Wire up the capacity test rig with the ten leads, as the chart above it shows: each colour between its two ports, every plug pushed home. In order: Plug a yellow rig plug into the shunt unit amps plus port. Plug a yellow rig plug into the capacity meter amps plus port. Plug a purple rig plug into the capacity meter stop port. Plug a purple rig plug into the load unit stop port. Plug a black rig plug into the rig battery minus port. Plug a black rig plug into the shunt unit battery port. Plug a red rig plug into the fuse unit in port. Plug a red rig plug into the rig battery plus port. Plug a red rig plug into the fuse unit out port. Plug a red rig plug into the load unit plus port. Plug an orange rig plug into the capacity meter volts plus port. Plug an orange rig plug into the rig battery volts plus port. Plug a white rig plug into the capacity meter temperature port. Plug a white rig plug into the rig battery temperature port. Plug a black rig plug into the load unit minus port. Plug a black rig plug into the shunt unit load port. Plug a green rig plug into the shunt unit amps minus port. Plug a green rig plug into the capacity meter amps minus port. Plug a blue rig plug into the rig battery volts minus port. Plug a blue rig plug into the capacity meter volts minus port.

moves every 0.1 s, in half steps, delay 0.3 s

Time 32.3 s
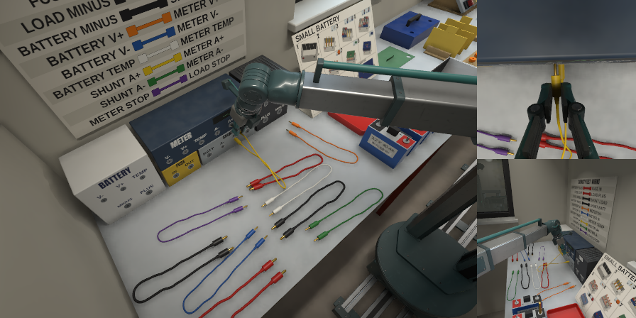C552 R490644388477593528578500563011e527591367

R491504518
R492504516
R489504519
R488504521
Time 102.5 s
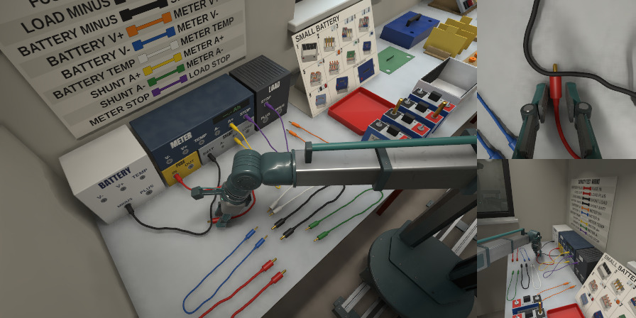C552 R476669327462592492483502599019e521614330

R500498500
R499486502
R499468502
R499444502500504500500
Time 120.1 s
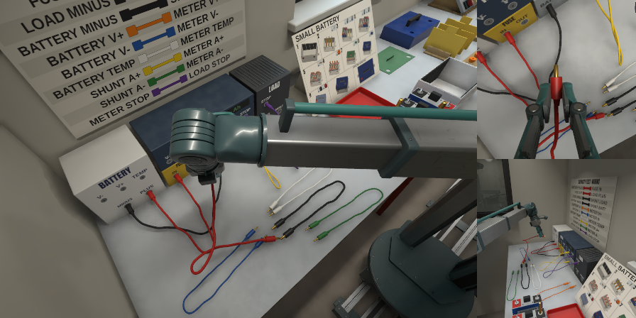C552 R472624337493593536598499520014e501574317

R447586572501456503500
R459610553501458503500
R469626538501462503500
R481632523500474500500
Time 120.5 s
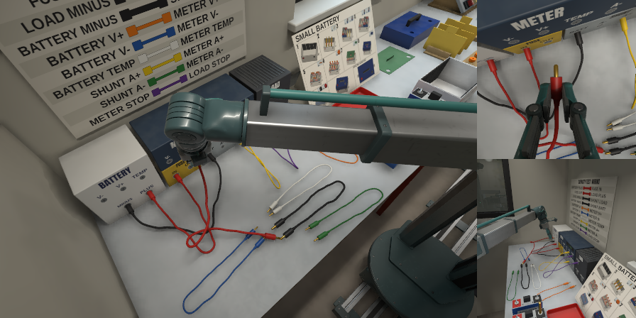C552 R461630352484593533590500543014e495580332

R488628515
R494608511
R498586506
R500554504
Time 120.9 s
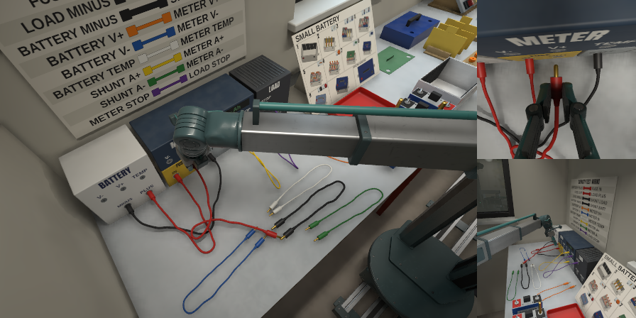C552 R456648359477593529580500561014e494595340

hold
hold
hold
hold
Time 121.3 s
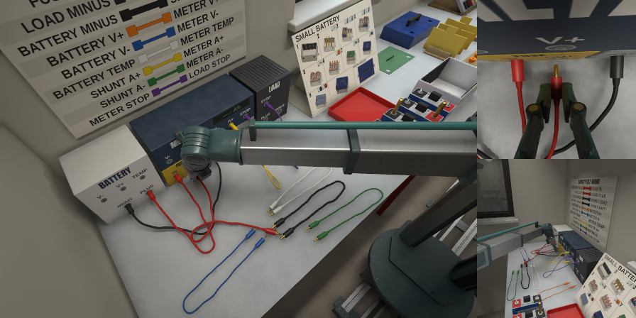C552 R455663360477593529578500562014e493608342

hold
R500498500
R501494503
R503490503
R502488507
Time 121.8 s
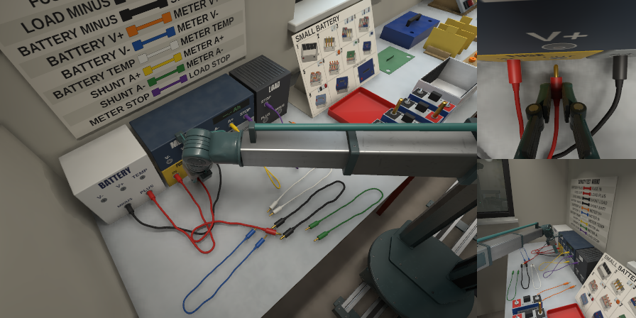C552 R455664360477593529578500562014e493609342

R498492510
R495496513
R493498514
R493500514
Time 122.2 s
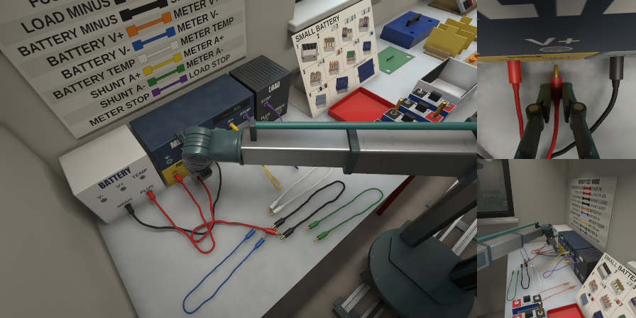C552 R456663361477593529578500562014e494608342

R493500514
R493500514
R492500516
R491502518
